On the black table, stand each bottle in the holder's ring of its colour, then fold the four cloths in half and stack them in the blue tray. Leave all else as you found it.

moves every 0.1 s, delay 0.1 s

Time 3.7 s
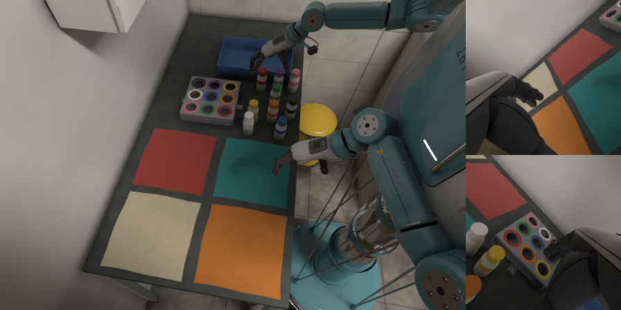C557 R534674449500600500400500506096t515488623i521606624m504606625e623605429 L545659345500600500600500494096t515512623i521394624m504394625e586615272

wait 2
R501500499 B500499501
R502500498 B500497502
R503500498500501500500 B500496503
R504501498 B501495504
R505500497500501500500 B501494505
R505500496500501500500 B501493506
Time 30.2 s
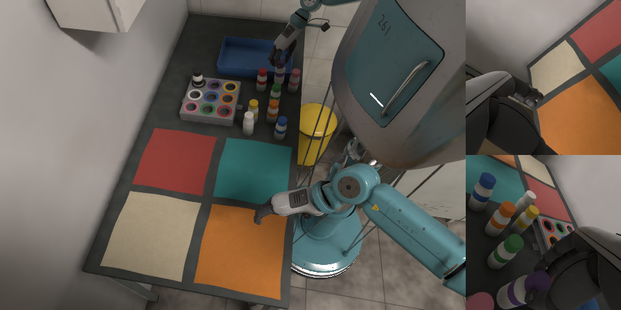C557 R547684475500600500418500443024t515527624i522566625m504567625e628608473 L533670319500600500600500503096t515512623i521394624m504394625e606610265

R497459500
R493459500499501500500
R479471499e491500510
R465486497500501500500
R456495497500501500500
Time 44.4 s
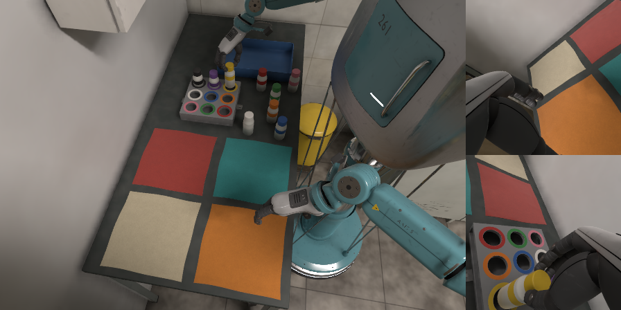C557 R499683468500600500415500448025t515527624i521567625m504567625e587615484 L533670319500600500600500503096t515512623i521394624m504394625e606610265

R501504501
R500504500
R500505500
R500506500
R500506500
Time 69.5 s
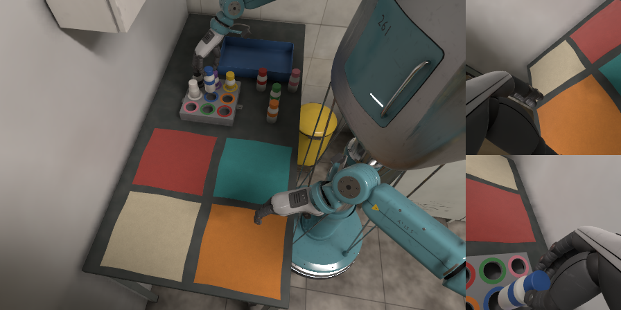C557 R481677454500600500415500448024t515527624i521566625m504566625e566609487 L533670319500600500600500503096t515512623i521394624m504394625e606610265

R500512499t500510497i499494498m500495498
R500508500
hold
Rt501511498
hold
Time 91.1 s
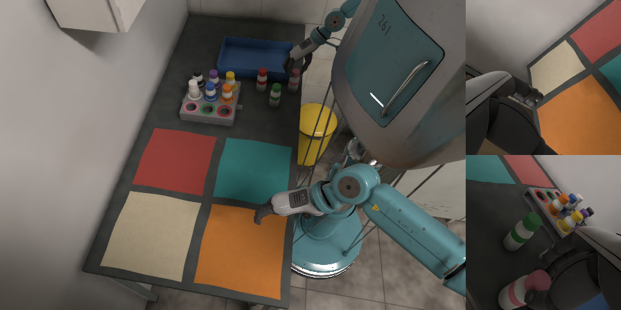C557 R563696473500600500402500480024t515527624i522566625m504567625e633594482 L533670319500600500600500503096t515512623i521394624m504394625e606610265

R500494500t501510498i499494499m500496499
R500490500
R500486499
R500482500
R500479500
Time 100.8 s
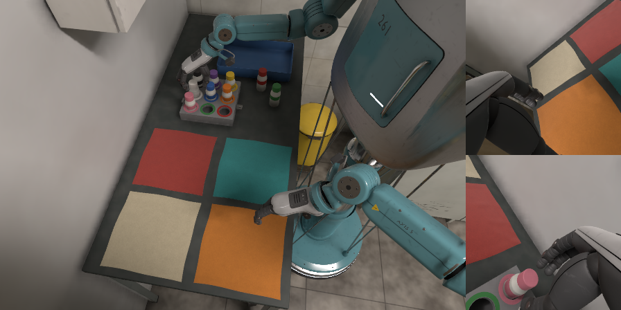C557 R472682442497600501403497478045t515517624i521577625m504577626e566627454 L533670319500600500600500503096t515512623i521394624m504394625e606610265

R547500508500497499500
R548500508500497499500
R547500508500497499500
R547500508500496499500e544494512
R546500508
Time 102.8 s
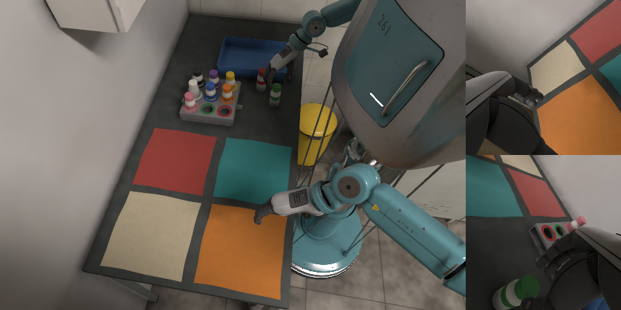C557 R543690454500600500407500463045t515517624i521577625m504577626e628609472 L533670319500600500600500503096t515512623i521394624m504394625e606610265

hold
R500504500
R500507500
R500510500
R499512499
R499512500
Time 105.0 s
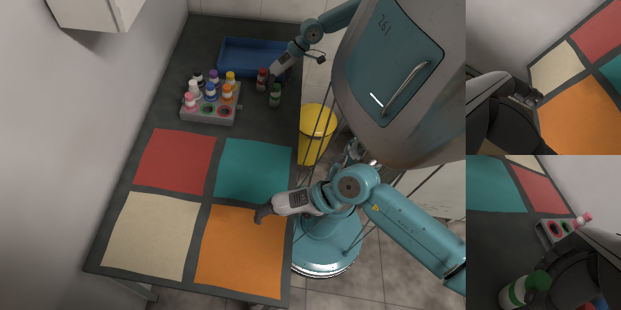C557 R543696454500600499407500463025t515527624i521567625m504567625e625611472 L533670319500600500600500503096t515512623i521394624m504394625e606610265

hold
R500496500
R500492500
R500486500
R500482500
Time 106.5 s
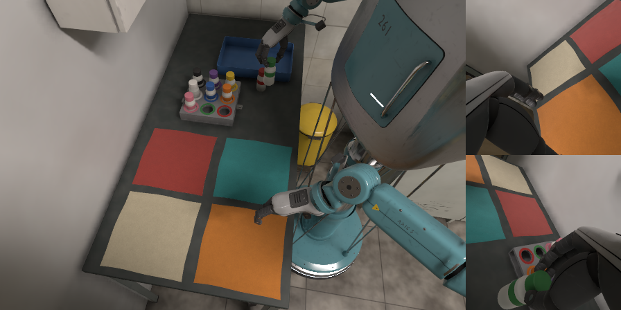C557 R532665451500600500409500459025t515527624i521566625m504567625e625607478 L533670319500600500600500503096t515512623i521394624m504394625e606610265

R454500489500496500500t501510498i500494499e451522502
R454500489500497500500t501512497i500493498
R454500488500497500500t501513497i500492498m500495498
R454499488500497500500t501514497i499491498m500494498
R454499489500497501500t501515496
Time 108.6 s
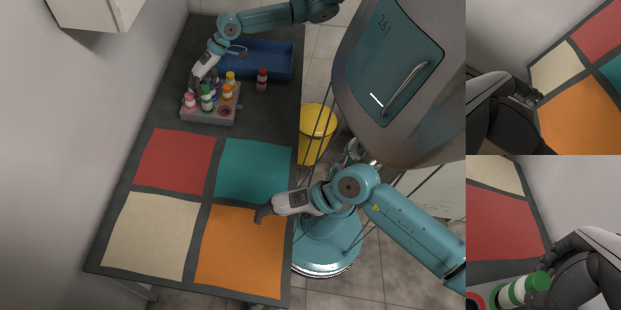C557 R479683438500600500415500448025t515526624i521566625m504567625e567623466 L533670319500600500600500503096t515512623i521394624m504394625e606610265

R500503502
R500504501
R500504500
R500505500
R500505500
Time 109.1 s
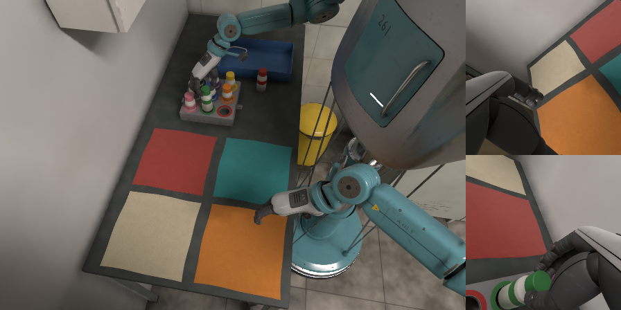C557 R479685439500600500415500448025t515526624i521566625m504567625e567623466 L533670319500600500600500503096t515512623i521394624m504394625e606610265

R501506500
R501506499
R500505499
R500505499
R500505500501500500500
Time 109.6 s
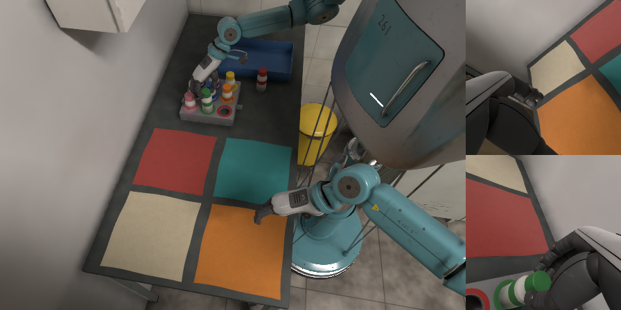C557 R479688438500600500415500448025t515526624i521566625m504567625e567623465 L533670319500600500600500503096t515512623i521394624m504394625e606610265

R500505500
R500505500
R500506500
R500506499
R500505499501500500500
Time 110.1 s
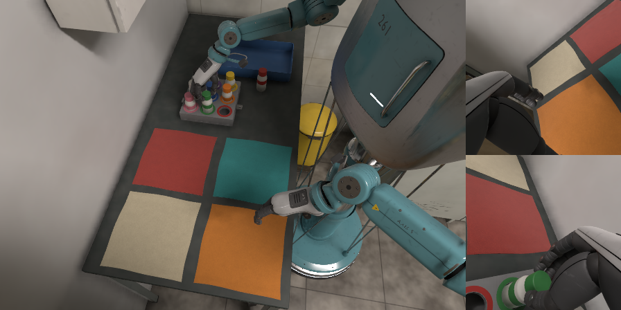C557 R479691438500600501415501448025t515526624i521566625m504567625e566624464 L533670319500600500600500503096t515512623i521394624m504394625e606610265

R500505500
R500505500
R500505500
R500505499500500501500
R500506500
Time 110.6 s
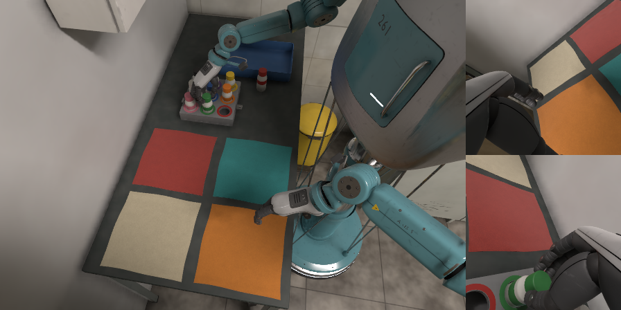C557 R479693438500600502415501448025t515526624i521566625m504567625e565624463 L533670319500600500600500503096t515512623i521394624m504394625e606610265

R501506500
R500500500
Rt501513497
hold
Rm500495499
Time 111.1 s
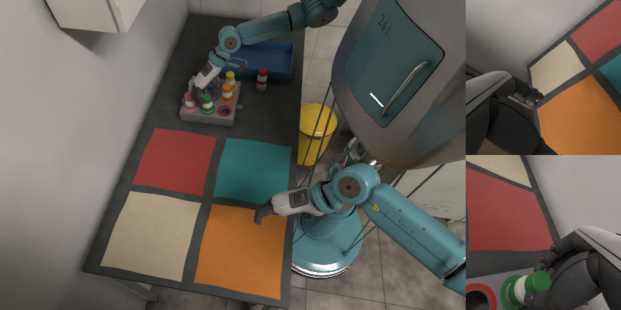C557 R479694438499600502415500448025t515526624i521566625m504567625e565624463 L533670319500600500600500503096t515512623i521394624m504394625e606610265

Ri499494499
hold
Rt501511497
Rt501505499i500497499m500498499
Rt500499500i501500500m500501500
Ri500501500
Rt500499500i500502500m500502500
Rt500498500i500503500m500502500
Rt500497500i500504500m500503500
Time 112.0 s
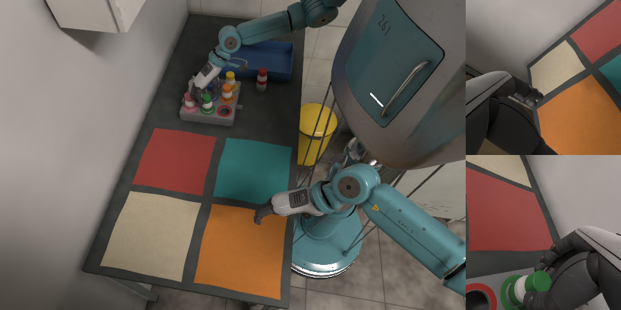C557 R479694438499600502415500448029t515525624i521568625m504569625e566624463 L533670319500600500600500503096t515512623i521394624m504394625e606610265

Rt500493500i500507500m500507500
hold
Ri500504500
hold
hold
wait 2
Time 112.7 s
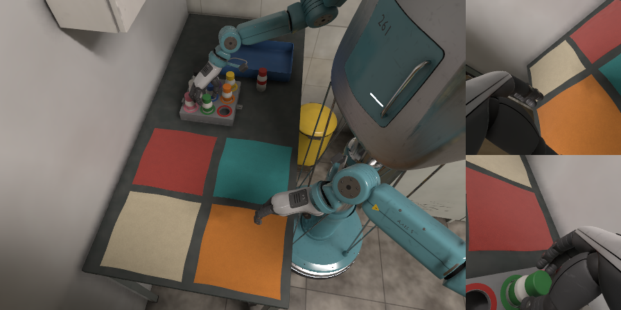C557 R479694438499600502415500448043t515518624i521576625m504576625e565624463 L533670319500600500600500503096t515512623i521394624m504394625e606610265

R500496500
R500490500
R501483500
R502478501
R509477507
R518478513
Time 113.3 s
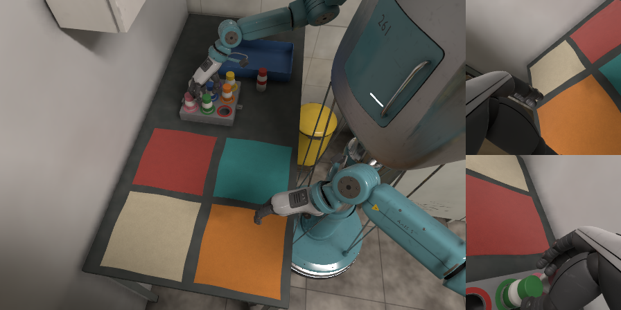C557 R479688438499600502415500448043t515518624i521576625m504576625e567624465 L533670319500600500600500503096t515512623i521394624m504394625e606610265

R528486520
R535495525499500499500
R538499527
R538500527
R538500527e536487519
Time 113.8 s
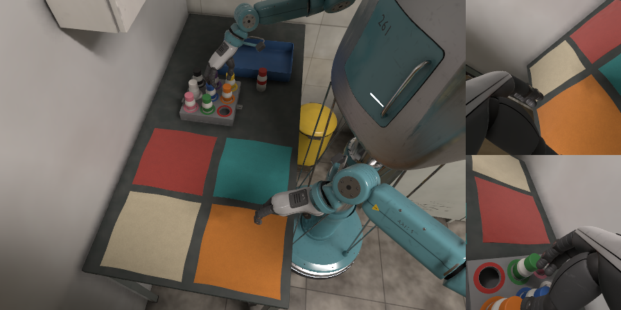C557 R494682449500600502415500448043t515518624i521576625m504576625e582620477 L533670319500600500600500503096t515512623i521394624m504394625e606610265

R538500527e535485517
R538499527e534482516
R538499527499500500500e532479515
R538500527e531478514
R537501527e529478512
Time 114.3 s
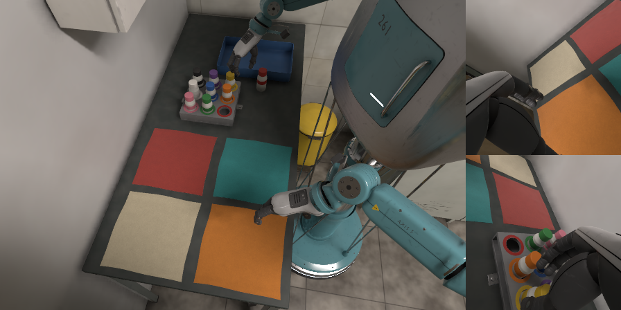C557 R514681463499600501415500448043t515518624i521576625m504576625e601611486 L533670318500600500600500503096t515512623i521394624m504394625e606610265

R535502525500500499500e525481508
R531505521
R521513514
R510520508
R503519503
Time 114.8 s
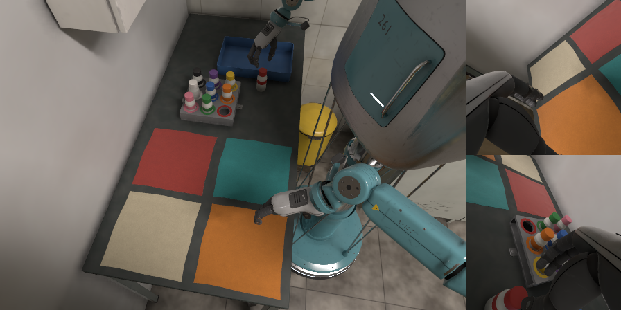C557 R530684474500600500415500448043t515518624i521576625m504576625e613603490 L533670319500600500600500503096t515512623i521394624m504394625e606610265

R501513500
R500506500
hold
hold
R500504499
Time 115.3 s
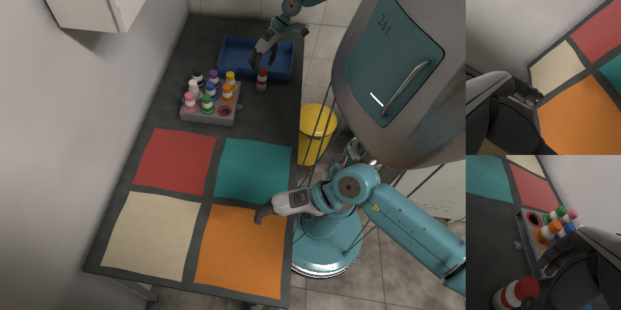C557 R531689475500600500415500448043t515518624i521576625m504576625e611605488 L533670319500600500600500503096t515512623i521394624m504394625e606610265

R500508499
R501511500
R500512500
R500512500
R500510500
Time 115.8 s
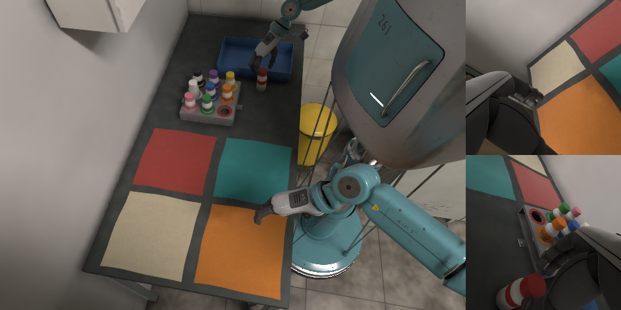C557 R531694475500600500415500448043t515518624i521576625m504576625e610607487 L533670319500600500600500503096t515512623i521394624m504394625e606610265

R500505500499500500500
hold
R500500500
hold
hold
Rt500507500i500495500m500494500
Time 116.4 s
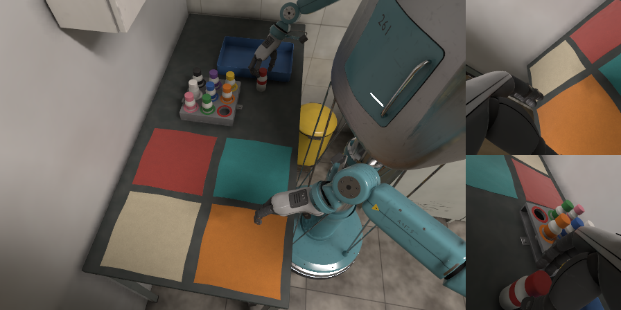C557 R531696475500600499415500448043t515518624i521576625m504576625e609608486 L533670319500600500600500503096t515512623i521394624m504394625e606610265

Rt500512500i500489500m500489500
Rt500512500i500488500m500488500
Rt500502500i500499500m500499500
Rt501506498i499498499m500499499
Rt501513496i499495498m500498498
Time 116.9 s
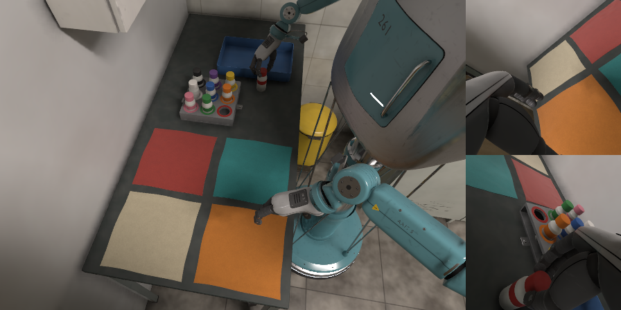C557 R531696475500600499415500448028t515525625i521568626m504568626e609608486 L533670319500600500600500503096t515512623i521394624m504394625e606610265

Rt501515496i499491498m500495498
Rt501512497i500491498
Rt500508498i500493498
hold
hold
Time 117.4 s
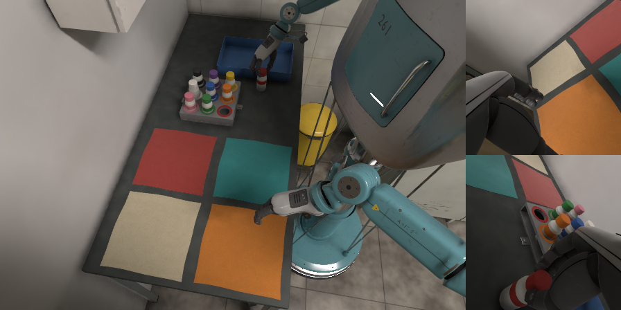C557 R531696475500600499415500448025t515528624i521567625m504568625e609608486 L533670319500600500600500503096t515512623i521394624m504394625e606610265

R500496500i500495499
R500492500
R500486500
R500482500
R500477500
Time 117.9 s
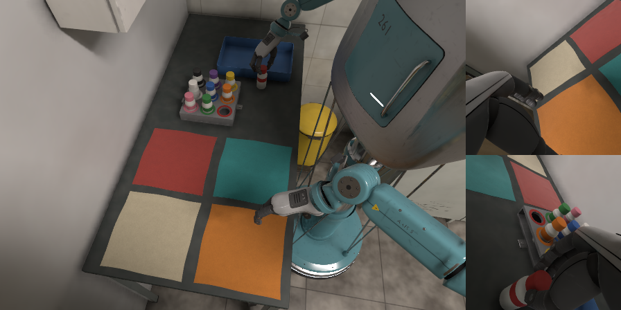C557 R531692475500600500415500448025t515527624i522567625m504568625e610607487 L533670319500600500600500503096t515512623i521394624m504394625e606610265

R500472500
R501466500
R500461500
R498459498t500510498i499494499
R495461494t500512497i499493498
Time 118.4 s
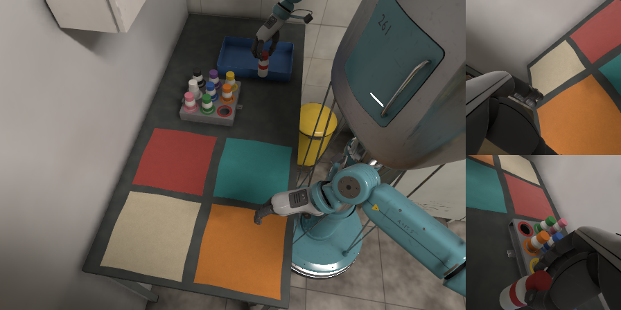C557 R531675475500600500415500448025t515528624i522567625m504568625e615598492 L533670319500600500600500503096t515512623i521394624m504394625e606610265

R485473484t501513497i499492498m501494499
R475486474t501512497i500493498m501495498
R469495469t501509498i500495499m501496499
R469499468e472525493
R470500467500500501500t501510498
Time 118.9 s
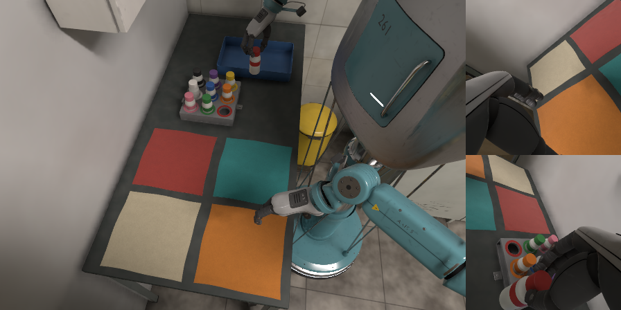C557 R521665464501600500415500448025t515528624i522566625m504568625e609599494 L533670319500600500600500503096t515512623i521394624m504394625e606610265

R470499467t501512497i499493498m500495498
R469499467t501513497i499492498m500494498
R469500467t501514497
R469500468t501514496
R471502469
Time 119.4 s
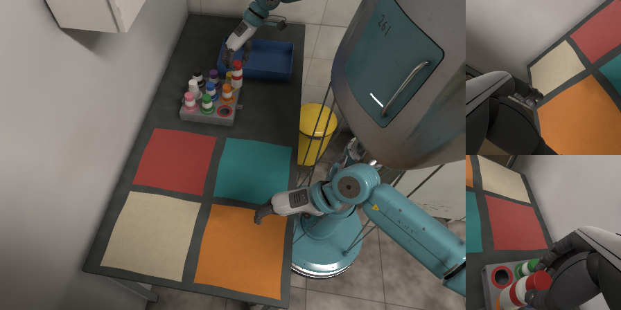C557 R505665446500600500415500448024t515528624i521566625m504568625e593611487 L533670319500600500600500503096t515512623i521394624m504394625e606610265

R475511473
R480520479
R489527488
R496528495
R500525500
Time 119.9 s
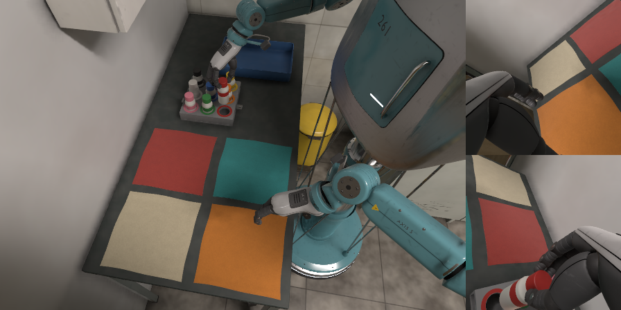C557 R494674436500600500415500448024t515528624i521566625m504568625e580619477 L533670319500600500600500503096t515512623i521394624m504394625e606610265

R501521500
R500515500t500508498i500495498m500495498
R500511500
hold
Rm501496499
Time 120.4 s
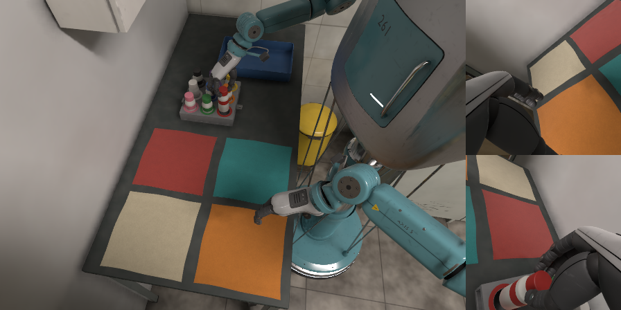C557 R494683436500600500415500448024t515527624i522566625m504568625e580621475 L533670319500600500600500503096t515512623i521394624m504394625e606610265

R500500500501500500500
hold
hold
hold
R500500501
R501501501
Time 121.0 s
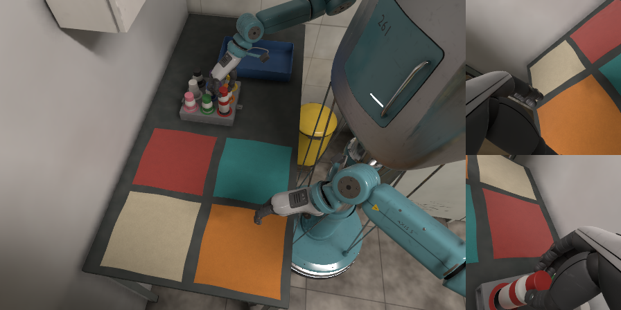C557 R494683436500600501415500448025t515527624i522566625m504568625e580622474 L533670319500600500600500503096t515512623i521394624m504394625e606610265

R501503501
R501505501
R500505500
R500505500
R499505500
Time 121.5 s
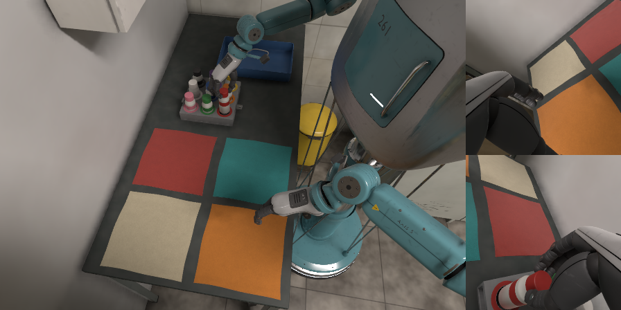C557 R495685436500600500415500448025t515527624i522566625m504568625e580622474 L533670319500600500600500503096t515512623i521394624m504394625e606610265

R500506500
R500506500
R501505499
R501505499501500501500
R501506499e502503494
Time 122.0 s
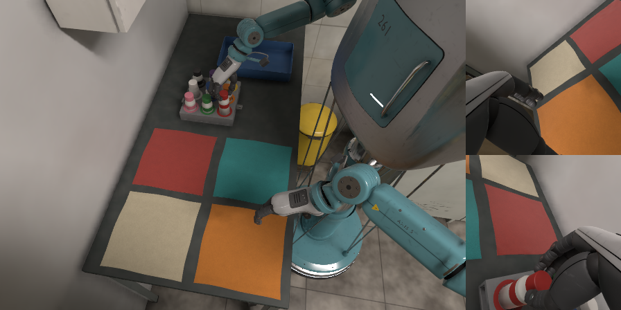C557 R495688436499600501415500448025t515527624i522566625m504568625e580622473 L533670319500600500600500503096t515512623i521394624m504394625e606610265

R501506499e501503494
R500505499t501510498
R500505500501500500500
R500505500
R500505499501500501500
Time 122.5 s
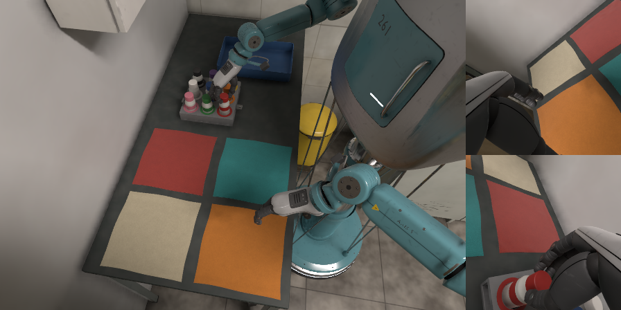C557 R495691436499600502415500448025t515528624i522566625m504568625e580623471 L533670319500600500600500503096t515512623i521394624m504394625e606610265

R500506499
R501506500
R501505500
R500505500
R500505500
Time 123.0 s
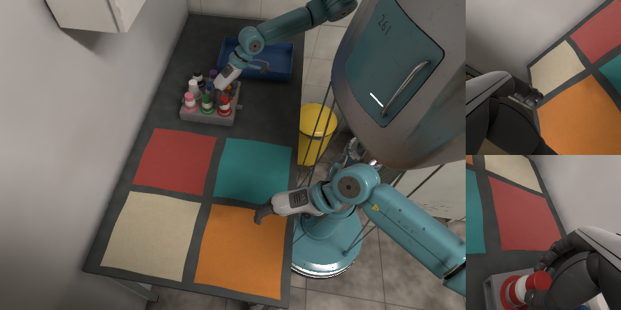C557 R495694435498600503415500448025t515528624i522566625m504568625e580624470 L533670319500600500600500503096t515512623i521394624m504394625e606610265

R500504500
hold
R500500500t501512497m500494498
Rt502513497i499494499
hold
hold
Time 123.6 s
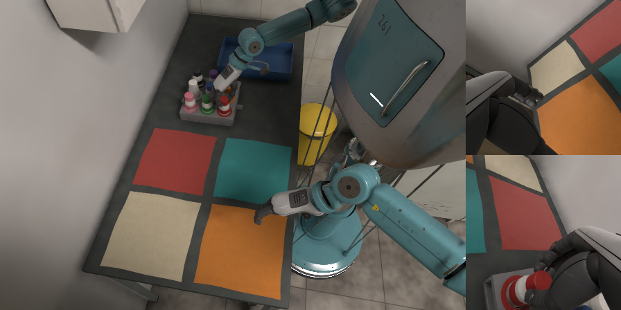C557 R495694435498600503415500448024t515528624i522566625m504568625e580624470 L533670319500600500600500503096t515512623i521394624m504394625e606610265

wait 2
Rt500511497
Rt500505499i500497499m500498499
Rt500499500i500501500m500501500
hold
Rt500498500i500502500m500502500
Rt500498500i500502500m500502500
Rt500496500i500504500m500504500
R500500500t500492500i500507500m500506500
hold
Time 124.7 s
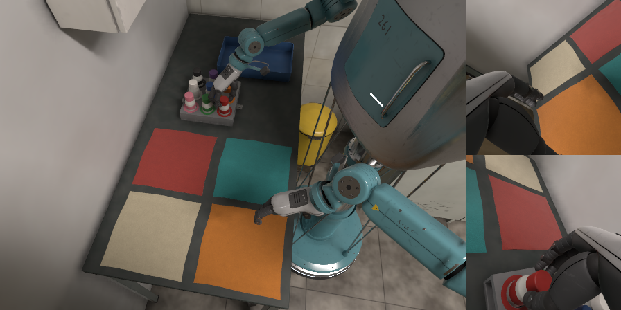C557 R495694435498600503415500448033t516524624i522571625m504573625e580624470 L533670319500600500600500503096t515512623i521394624m504394625e606610265

hold
hold
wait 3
R500497500t500498500i499501500m500501500 L499502502t500497501i500503501m500504500
R500494500 L498504504t500491501i500509501m500509500
R500489500 L497506507500501500500t500488501i500511501m500512500
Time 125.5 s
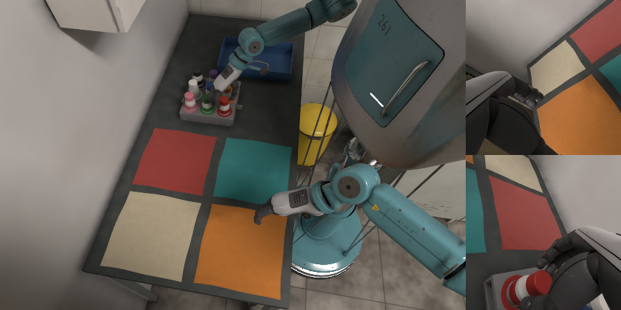C557 R495694435498600503415500448044t516518624i521576625m504577625e580624470 L533670319500600500600500503096t515512623i521395624m504395625e606610265

R500485500 L496508509500502500500t500489500i500512500m500512500
R502481499 L495511511t500489500i500511500m500512500
R504480496 L493513513500502500500t500488500i500511500m500512500
R510485488500505500500 L492515516500502500500t500487500i500511500m500512500
R517493481500510500500 L491517519500503501500t500496500i500501500m500501500
